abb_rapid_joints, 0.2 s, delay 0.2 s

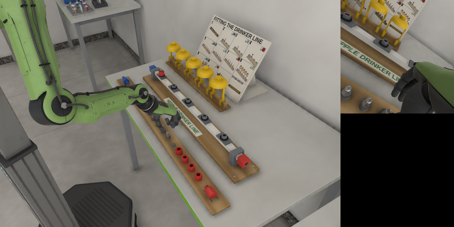R joints -22 25 95 -41 41, 344 -347 77, 0 0 -100, 91 -42 0, 29, tips 15 25 124, 24 69 126, 6 69 125, -10 41 66. Torso joints 937. Base. Camera -214 -915 786, 55 54 -63, 66 -75 -7
MoveAbsJ [-22.2,25.3,95.0,-41.4,41.0], vmax, fine, tool0;
g_MoveTo 29.3;
Set_thumb [15.3,24.7,124.5];
Set_index [23.7,68.9,125.5];
Set_middle [6.4,69.1,125.2];
Set_ring [-9.8,40.6,66.0];
Set_torso [936.7];
Set_base [0.0,0.0,0.0];

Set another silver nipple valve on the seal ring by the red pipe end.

MoveAbsJ [-21.2,23.8,90.5,-37.5,39.1], vmax, fine, tool0;
g_MoveTo 20.5;
Set_thumb [15.4,29.2,123.5];
Set_index [23.7,66.0,124.6];
Set_middle [6.3,67.2,124.3];
Set_ring [-9.8,40.6,65.1];
